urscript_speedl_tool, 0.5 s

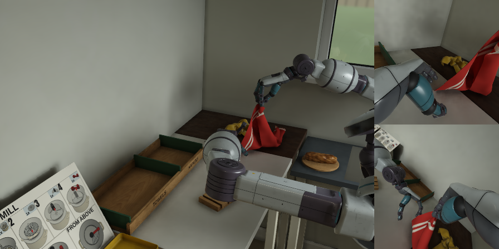R 361 699 1830, -26 97 2, -96 -26 7, 0, tips 16 62 150, 28 59 153, 3 62 155. L 253 910 1772, 59 71 39, 56 -1 -83, 81, tips 22 -7 153, 30 -108 155, 6 -109 154. Base. Camera 1803, 1 41 91, 100 -1 0

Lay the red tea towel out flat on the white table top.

speedl(in_tool([0.000, 0.000, 0.000, 0.00, 0.00, 0.00]), a=5) # right
rq_move(255) # right
set_thumb([0.000, 0.000, 0.000]) # right
set_index([0.000, 0.000, 0.000]) # right
set_middle([0.000, 0.000, 0.000]) # right
speedl(in_tool([0.023, -0.029, 0.068, -0.01, 0.00, 0.02]), a=5) # left
rq_move(111) # left
set_thumb([0.000, -0.008, 0.000]) # left
set_index([0.000, 0.006, 0.000]) # left
set_middle([0.000, 0.009, 0.000]) # left
set_base([0.000, 0.000, 0.000])
